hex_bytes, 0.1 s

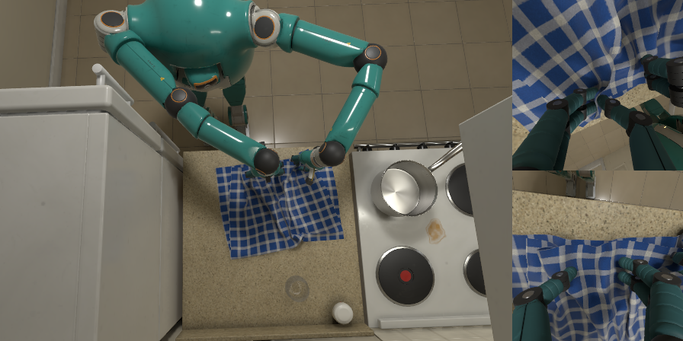R 21 1112 208, 0 100 5, 98 -1 19, 59, tips 0 -39 145, 12 38 146, -12 37 147. L 143 1118 240, -26 96 8, -92 -28 28, 0, tips 0 7 146, 12 -6 148, -12 -6 148. Camera 1152, -1 98 19, 100 1 0

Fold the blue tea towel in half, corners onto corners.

80080080080080080087C8008008008008008008008008007E17D27FA8137FA7CAFFF800800800800800800800800800
